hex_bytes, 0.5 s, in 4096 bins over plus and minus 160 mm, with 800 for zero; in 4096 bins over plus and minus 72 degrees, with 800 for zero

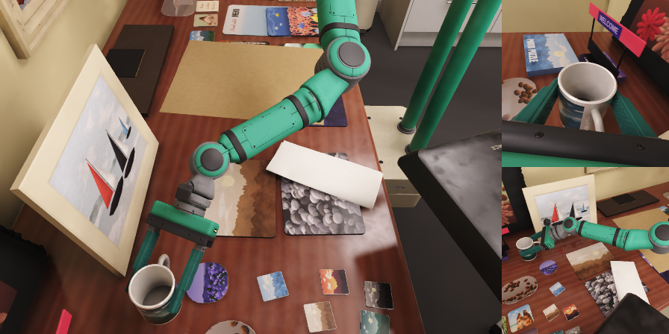R -183 676 258, -36 44 -83, -92 0 40, 81. Camera 799, 0 76 65, 100 0 0

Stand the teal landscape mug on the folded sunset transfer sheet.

63267B43D7F17FE807719
